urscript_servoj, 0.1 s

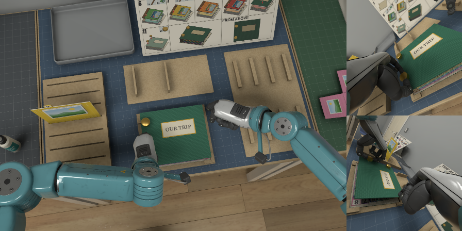R joints 103 78 -103 104 134 -33 -52, 524 -288 82, 14 31 -94, 61 72 33, 0, tips 21 44 80, 18 46 124, 6 43 74. L joints 91 -7 -92 96 43 -103 106, 461 -103 43, 0 -1 -100, -99 -13 0, 8, tips 18 -30 106, 18 -62 107, 7 -45 62. Torso joints 206. Base. Camera 275 -143 979, 29 -4 -95, -14 -99 0
servoj([1.7943, 1.3566, -1.8059, 1.8153, 2.3310, -0.5733, -0.9066]) # right
rq_move(255) # right
set_thumb([0.021, 0.044, 0.080]) # right
set_index([0.018, 0.046, 0.124]) # right
set_middle([0.006, 0.043, 0.074]) # right
servoj([1.5917, -0.1163, -1.6013, 1.6756, 0.7520, -1.7902, 1.8540]) # left
rq_move(233) # left
set_thumb([0.018, -0.030, 0.106]) # left
set_index([0.018, -0.062, 0.107]) # left
set_middle([0.007, -0.045, 0.062]) # left
set_torso([0.206])
set_base([0.000, 0.000, 0.0000])

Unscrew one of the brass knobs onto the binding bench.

set_thumb([0.021, 0.044, 0.081]) # right
set_index([0.017, 0.047, 0.125]) # right
servoj([1.5867, -0.2008, -1.5977, 1.5588, 0.7948, -1.9065, 2.0292]) # left
rq_move(255) # left
set_thumb([0.018, -0.040, 0.101]) # left
set_index([0.020, -0.049, 0.100]) # left
set_base([0.000, 0.000, -0.0001])
